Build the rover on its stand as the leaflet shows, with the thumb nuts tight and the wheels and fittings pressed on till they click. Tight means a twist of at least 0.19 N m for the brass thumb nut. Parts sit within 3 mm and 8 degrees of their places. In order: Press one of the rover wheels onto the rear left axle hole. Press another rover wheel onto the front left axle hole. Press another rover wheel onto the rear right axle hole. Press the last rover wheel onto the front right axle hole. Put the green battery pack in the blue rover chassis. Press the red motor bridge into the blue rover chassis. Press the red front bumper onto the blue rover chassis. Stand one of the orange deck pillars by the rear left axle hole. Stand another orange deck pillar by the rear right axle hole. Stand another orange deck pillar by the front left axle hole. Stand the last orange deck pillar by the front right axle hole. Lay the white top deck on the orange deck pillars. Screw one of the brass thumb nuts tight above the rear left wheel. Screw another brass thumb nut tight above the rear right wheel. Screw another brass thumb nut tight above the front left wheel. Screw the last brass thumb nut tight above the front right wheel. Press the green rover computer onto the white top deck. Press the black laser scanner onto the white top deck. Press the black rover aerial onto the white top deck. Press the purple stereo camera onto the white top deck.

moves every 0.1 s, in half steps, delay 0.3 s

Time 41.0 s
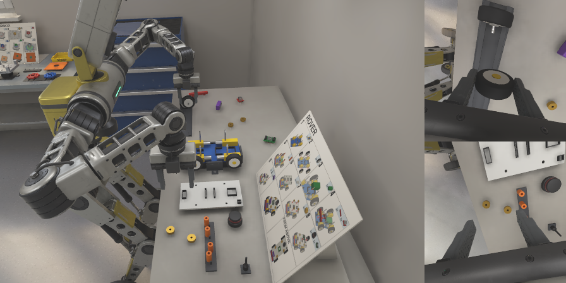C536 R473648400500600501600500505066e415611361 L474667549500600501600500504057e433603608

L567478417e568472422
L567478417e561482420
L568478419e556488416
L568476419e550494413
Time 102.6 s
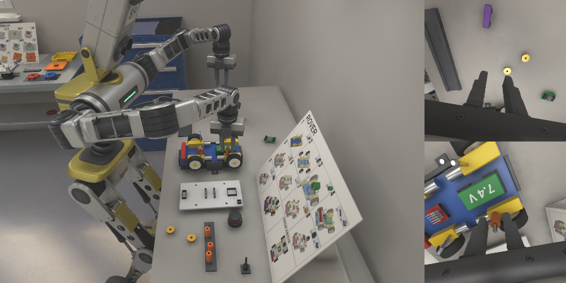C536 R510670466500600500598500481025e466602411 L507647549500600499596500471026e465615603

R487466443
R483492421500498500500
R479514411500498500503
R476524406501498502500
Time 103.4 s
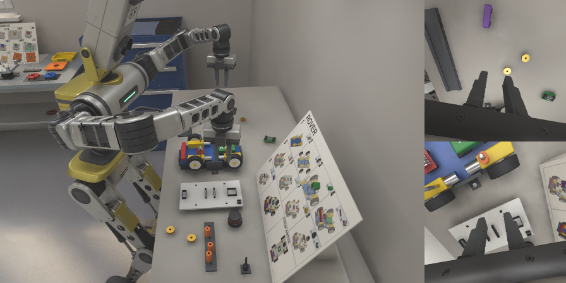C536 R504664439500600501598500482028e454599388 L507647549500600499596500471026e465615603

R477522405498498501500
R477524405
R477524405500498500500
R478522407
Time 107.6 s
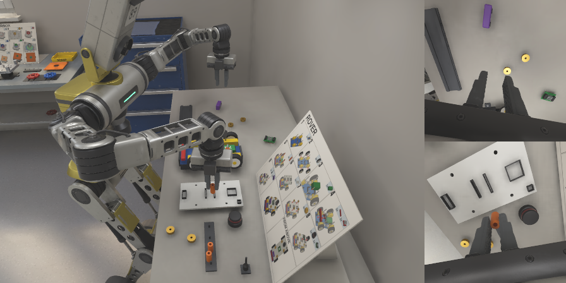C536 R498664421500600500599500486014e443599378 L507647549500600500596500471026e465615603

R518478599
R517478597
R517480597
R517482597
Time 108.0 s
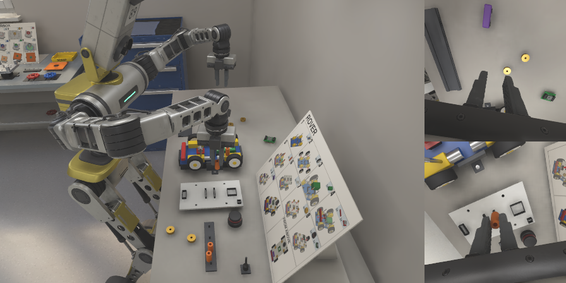C536 R501659442500600500599500485014e454595392 L507647549500600500596500471026e465615603

R518484599
R518488599
R517492597e520496592
R516496590e515502588
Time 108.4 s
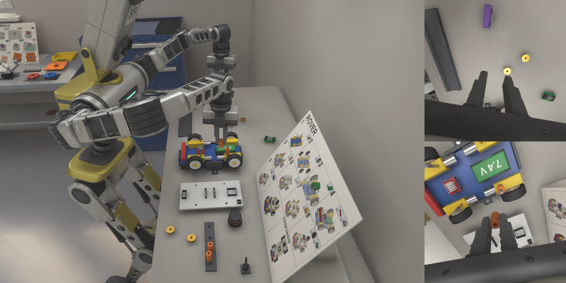C536 R505655464500600500599500485014e463594410 L507647549500600500596500471026e465615603

R513512567
R509528539
R503522516
hold
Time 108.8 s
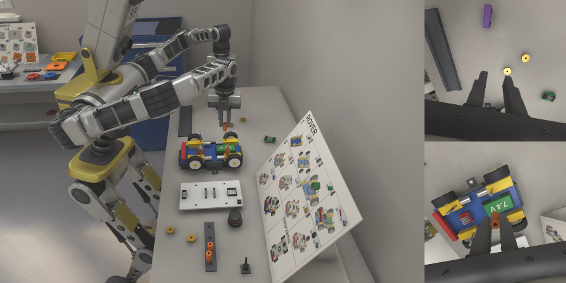C536 R509653485499600500599501486014e467595428 L507647549500600500596500471026e465615603

R500500500
hold
hold
hold
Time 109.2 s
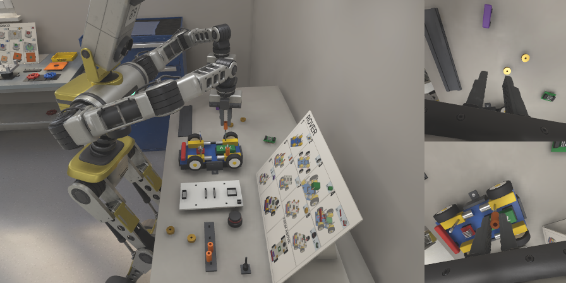C536 R509657489500600500599500486014e467597430 L507647549500600500596500471026e465615603

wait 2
R499506498
R497512500
R497514500
R500516500
R500528500
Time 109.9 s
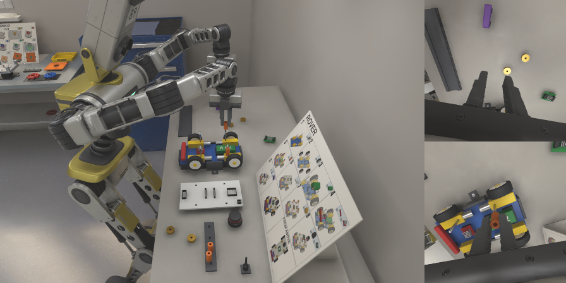C536 R509658488500600500599500486014e467597430 L507647549500600500596500471026e465615603

R500538500
R500540500
R500554500
R502536499
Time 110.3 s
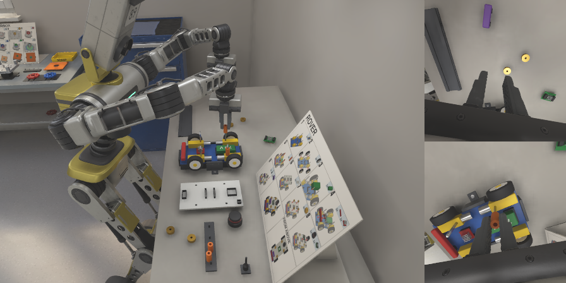C536 R509662489500600500599500485014e468599430 L507647549500600500596500471026e465615603

R499518498
hold
hold
hold
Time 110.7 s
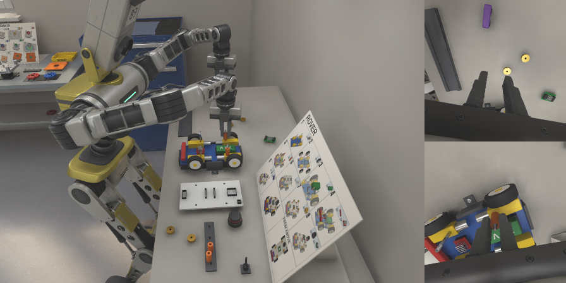C536 R509670489500600500599500486014e469603430 L507647549500600500596500471026e465615603

R500500500500502500511
hold
R500500500
hold
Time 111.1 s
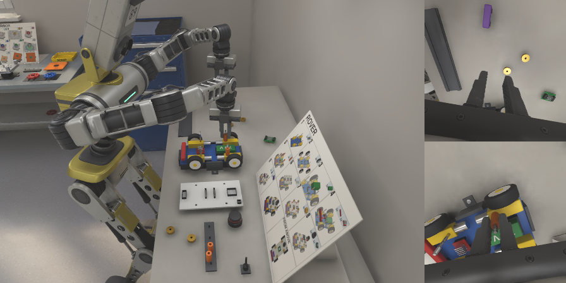C536 R509671489500600500599500485017e469603430 L507647549500600499596500471026e465615603

R500494500
R500468500
R499442493
R494442461
R489460426
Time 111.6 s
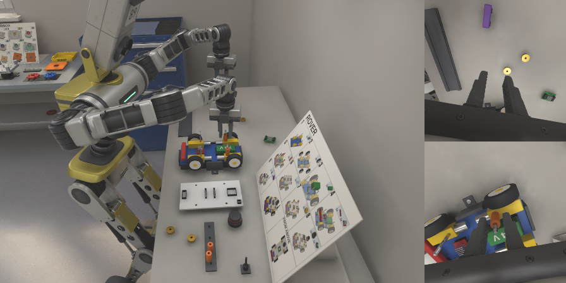C536 R509670489500600500599500485025e469602429 L507647549500600500596500471026e465615603

R486482403
R485498396498500501503
R486508393e468492413
R486512393e464498414
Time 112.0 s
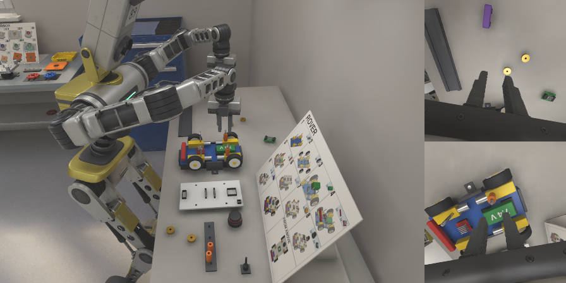C536 R507659477500600500599500485025e465596416 L507647549500600499596500471026e465615603

R486516393e460506416
R486520393e457508422
R484520395e454510427
R484522395e450514432
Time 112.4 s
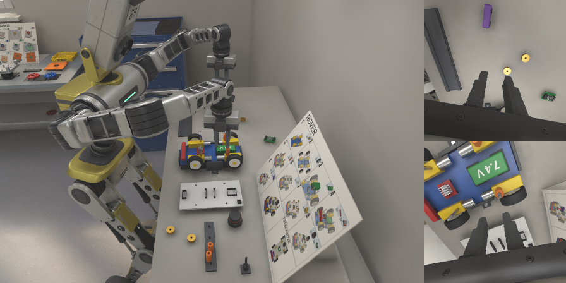C536 R504661453500600500599500485025e457596396 L507647549500600499596500471026e465615603

R487522395
R485520396
R484522395
R484522395
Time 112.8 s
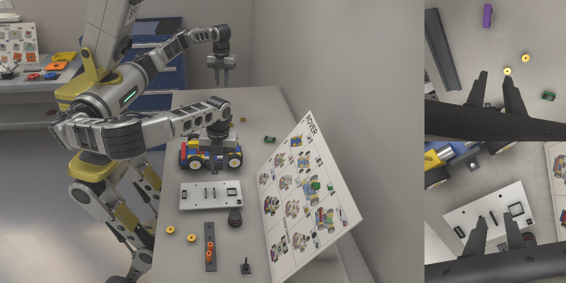C536 R501666430500600500599500485028e446599381 L507647549500600499596500471026e465615603

R487522395
R485522396e452514467
R485520396e453514471
R487518398e457516476
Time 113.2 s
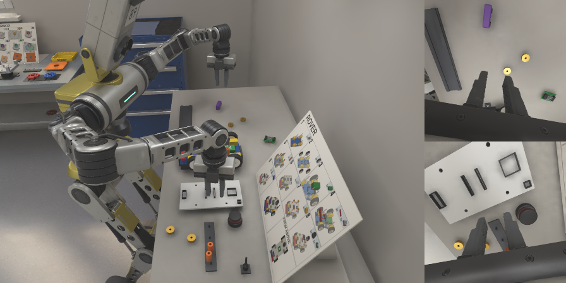C536 R498670406500600500599500485028e435604370 L507647549500600499596500471026e465615603

R488518412e468514482
R491514432
R495508463
hold
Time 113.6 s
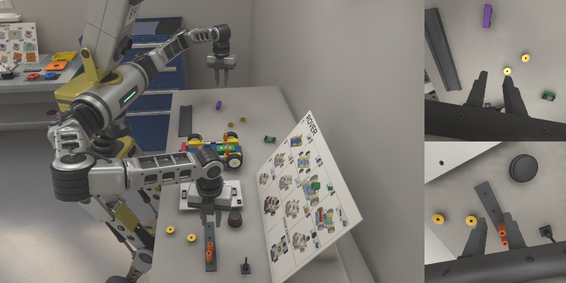C536 R495675383500600500599500485028e426607364 L507647549500600499596500471026e465615603

hold
hold
hold
R500500500500502500500
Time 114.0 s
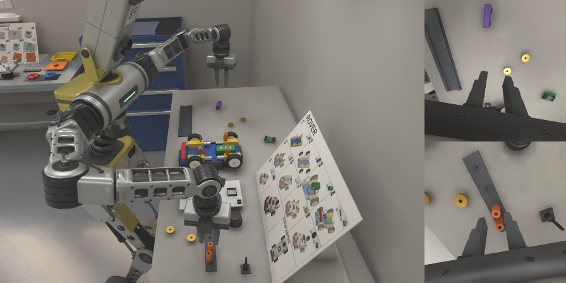C536 R494676376500600500599500485028e424608363 L507647549500600499596500471026e465615603

hold
hold
hold
hold
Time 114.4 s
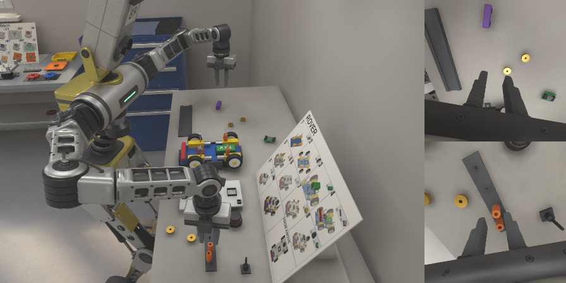C536 R494676376500600500599500484028e424608363 L507647549500600500596500471026e465615603

R501510502
R504520505
R503522503
R501520502
R500520500
R502518499
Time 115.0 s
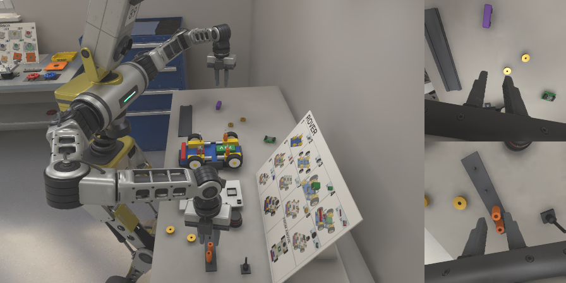C536 R494678377500600500599500484028e425609363 L507647549500600500596500471026e465615603

hold
R500504500
R500500500502500499472
hold
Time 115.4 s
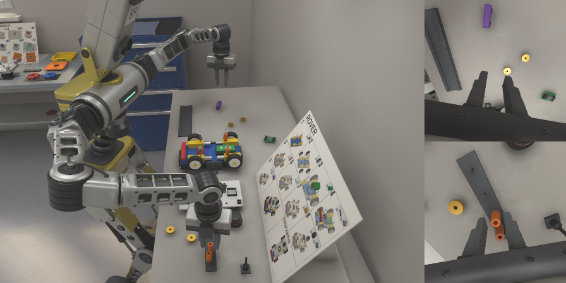C536 R494683377500600500599500484028e426611364 L507647549500600500596500471026e465615603

hold
hold
hold
hold
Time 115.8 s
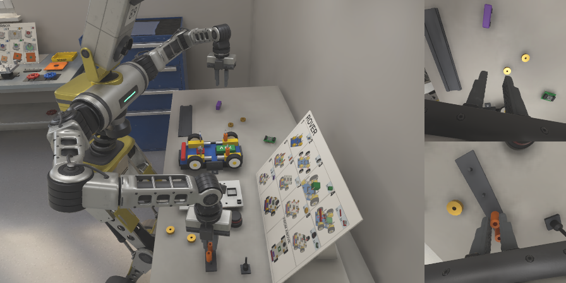C536 R494683377500600500599500484014e425611363 L507647549500600499596500471026e465615603

R498470501
R499442506
R497436531
R495444561498500501500
R493458583e516472513
R492472594e521472516
